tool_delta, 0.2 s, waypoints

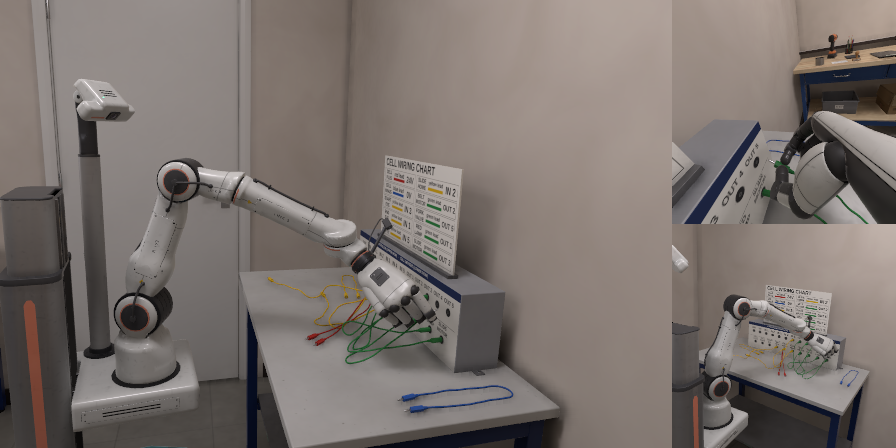R 241 448 1106, 67 72 19, 26 1 -97, 0, tips 27 53 154, 27 78 157, 9 64 88, -14 61 79, -32 59 72. Base. Camera 573, 1 20 98, 100 -4 0

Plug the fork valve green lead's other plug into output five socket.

R501501501500489500501t501510495i501492496m500500500r500500500l501500500 B500499500
